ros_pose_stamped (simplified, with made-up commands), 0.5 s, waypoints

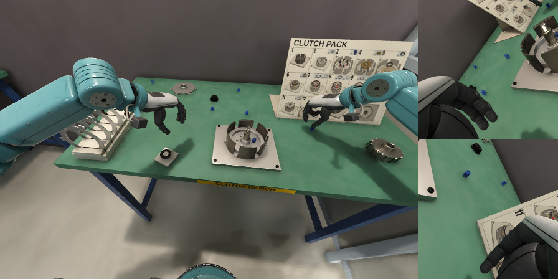R 651 -330 52, 9 -12 -99, 82 57 1, 8, tips 15 30 125, 15 63 126, 7 44 74. L 523 153 108, 11 -7 -99, -85 52 -13, 42, tips 16 -19 124, 24 -75 125, 7 -76 125. Base. Camera 184 8 423, 67 7 -74, 10 -100 0
right_pose: {position: {x: 0.6505, y: -0.3298, z: 0.0524}, orientation: {x: 0.461, y: 0.884, z: -0.031, w: 0.067}}
right_gripper: {position: 0.0085}
right_thumb: {thumb_x: 0.0152, thumb_y: 0.0299, thumb_z: 0.1247}
right_index: {index_x: 0.0152, index_y: 0.0630, index_z: 0.1257}
right_middle: {middle_x: 0.0067, middle_y: 0.0438, middle_z: 0.0740}
left_pose: {position: {x: 0.5230, y: 0.1533, z: 0.1079}, orientation: {x: -0.487, y: 0.871, z: -0.055, w: 0.032}}
left_gripper: {position: 0.0420}
left_thumb: {thumb_x: 0.0156, thumb_y: -0.0185, thumb_z: 0.1242}
left_index: {index_x: 0.0236, index_y: -0.0753, index_z: 0.1254}
left_middle: {middle_x: 0.0066, middle_y: -0.0757, middle_z: 0.1251}
base: {forward: 0.0000, left: 0.0000, turn_left: 0.000}

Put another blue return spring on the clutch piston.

right_pose: {position: {x: 0.6619, y: -0.3608, z: 0.0443}, orientation: {x: 0.423, y: 0.902, z: -0.038, w: 0.079}}
right_gripper: {position: 0.0091}
right_thumb: {thumb_x: 0.0154, thumb_y: 0.0300, thumb_z: 0.1248}
right_index: {index_x: 0.0152, index_y: 0.0629, index_z: 0.1257}
right_middle: {middle_x: 0.0066, middle_y: 0.0439, middle_z: 0.0736}
left_pose: {position: {x: 0.5230, y: 0.1533, z: 0.1077}, orientation: {x: -0.487, y: 0.871, z: -0.055, w: 0.031}}
left_gripper: {position: 0.0419}
left_thumb: {thumb_x: 0.0155, thumb_y: -0.0183, thumb_z: 0.1242}
left_index: {index_x: 0.0234, index_y: -0.0758, index_z: 0.1254}
left_middle: {middle_x: 0.0066, middle_y: -0.0763, middle_z: 0.1251}
